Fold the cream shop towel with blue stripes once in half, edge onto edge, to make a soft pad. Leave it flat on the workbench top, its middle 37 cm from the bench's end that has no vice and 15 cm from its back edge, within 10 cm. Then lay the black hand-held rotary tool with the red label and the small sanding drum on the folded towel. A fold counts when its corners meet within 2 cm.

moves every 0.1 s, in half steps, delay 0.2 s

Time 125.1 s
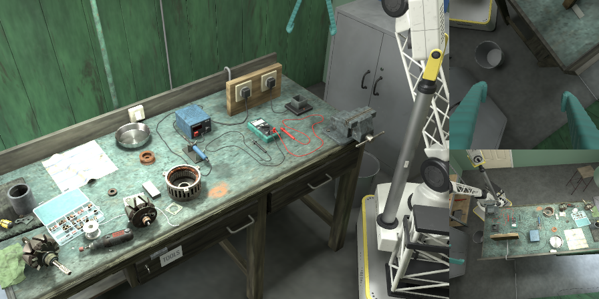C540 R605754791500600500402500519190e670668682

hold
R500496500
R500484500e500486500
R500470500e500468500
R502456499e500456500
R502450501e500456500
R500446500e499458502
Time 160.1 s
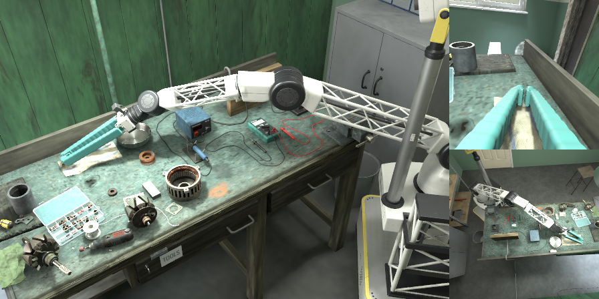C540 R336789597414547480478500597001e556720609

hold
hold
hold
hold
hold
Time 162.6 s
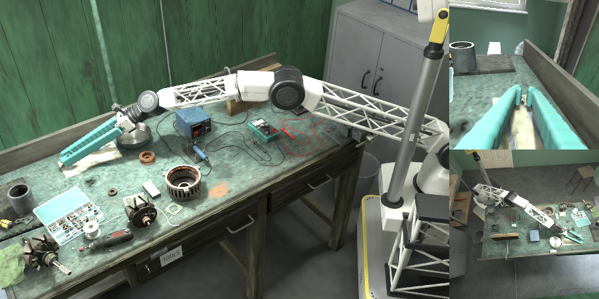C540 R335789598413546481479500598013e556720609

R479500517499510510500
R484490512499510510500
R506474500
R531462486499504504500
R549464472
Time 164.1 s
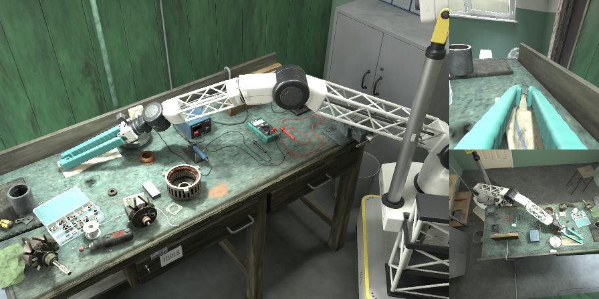C540 R333791596409540487486500599013e556719604

R489504503
R496510499
R501508498
R502504499
R504486499
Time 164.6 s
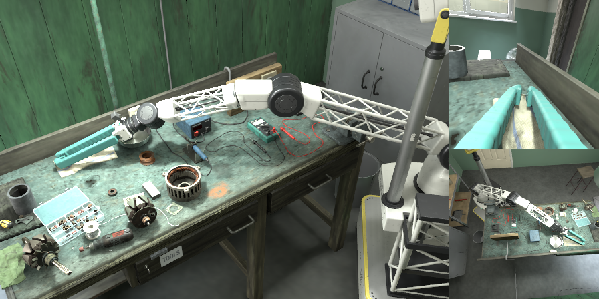C540 R330791597409540487486500599013e553725605

R511466499
R524446496
R546434492501498496500
R577440484503494490500
R604450477504490487500
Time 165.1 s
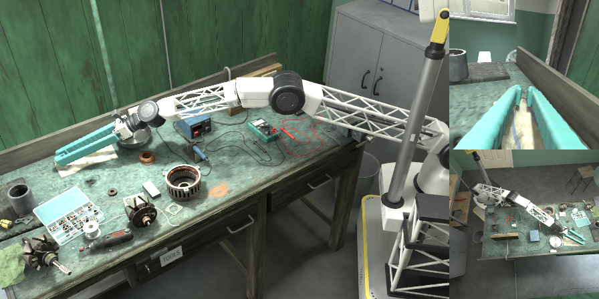C540 R332786597409540487486500599013e558714604

R623462470505486483500
R626470467505484481500
R620476463506484479500
R610486462504484478500
R597502467505484476500
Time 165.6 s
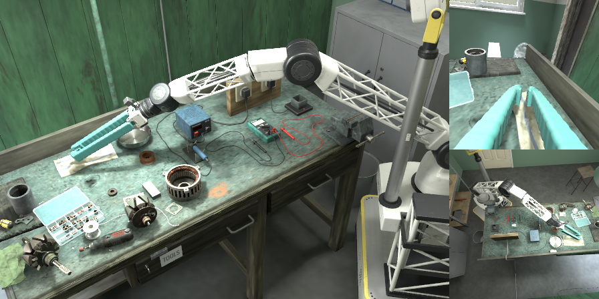C540 R357777592415550482479498598013e576682604

R582518475503486474500
R566534479503486476500
R569506482503488482500
R564492485504490485500
R554490484504492487500
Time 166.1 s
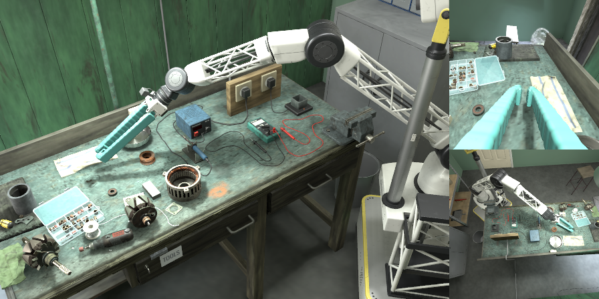C540 R381775584426563475468499595013e585670604

R538500490501494488500
R520510495
R511500497
R507496498501498498500
hold
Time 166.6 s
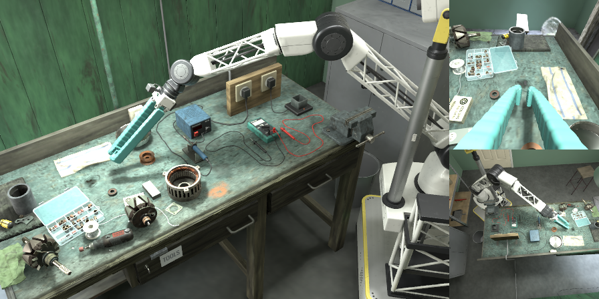C540 R392774581432569473463500593013e588667604

R500498500
R500498500500500500487
R493500504499502502500
R481502507499504504500
R465506513498506508500
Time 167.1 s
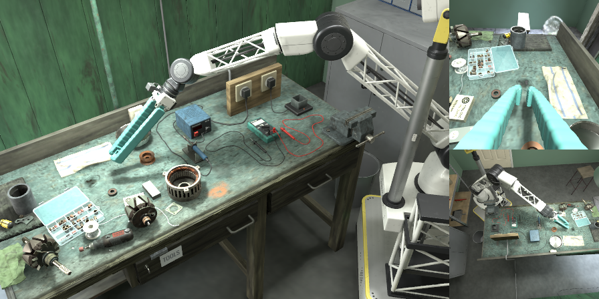C540 R392774581433569473463500593013e587667604

R452508516497508512500
R438510522497512518500
R426510525497514520500
R417512529496516522500
R412514531495516524500
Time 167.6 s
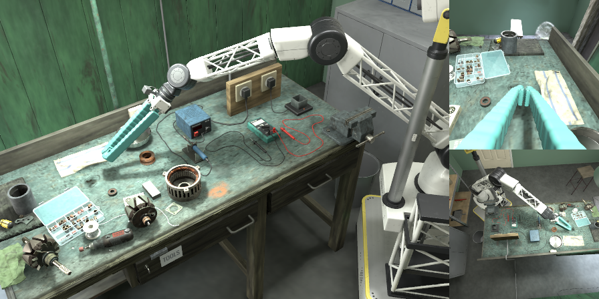C540 R380776586426563477469499595000e581675604

R422512528495516524500
R435506523497514520500
R445502518497510518500
R448502516500510516500
R452504516498510514500
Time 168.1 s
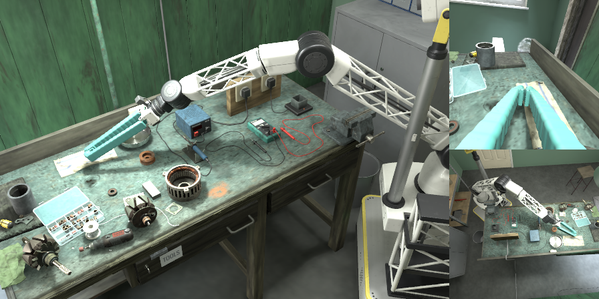C540 R361780592414549484481499598000e572687604

R455502512499508512500
R459498513499508512500
R461502512499508510500
R461500512497508510500
R458500515497506510500
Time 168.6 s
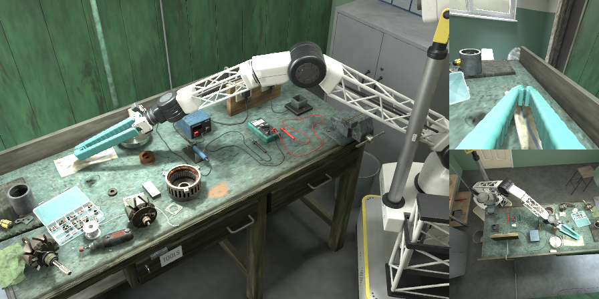C540 R350782597409540490489499599000e567696603

R454506516499506512500
R452512516499508512500
R450518515499508510500
R453526514500504508500
R458530509
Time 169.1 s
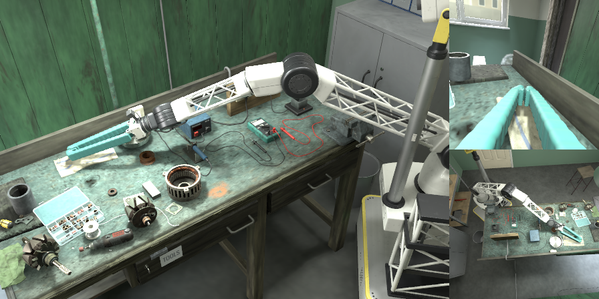C540 R341785599406534494493500600000e560708602

R463516506499500504500
R468504502
R476496504
R482496503
R482498503
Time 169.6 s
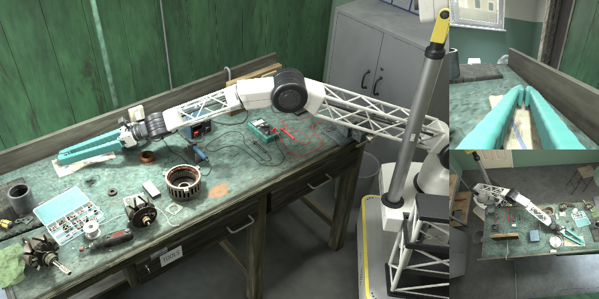C540 R331791601405532495495500600000e555720603

R483500501
R484500500
R485498502
R487500503
R491504504
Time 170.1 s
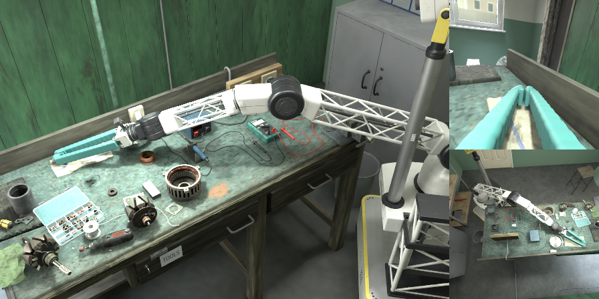C540 R326791601405531495495500600000e553727603

R496508501
R500510500
R500508500
R502492501
R509470498
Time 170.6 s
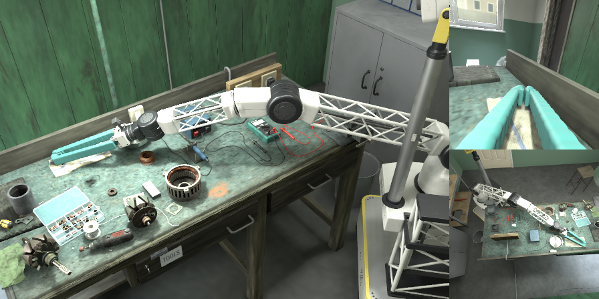C540 R325791602405531495495500600000e551732603

R520462495501498496500
R536460491502496492500
R550464491501494490500
R566464485502490486500
R593476480504484478500
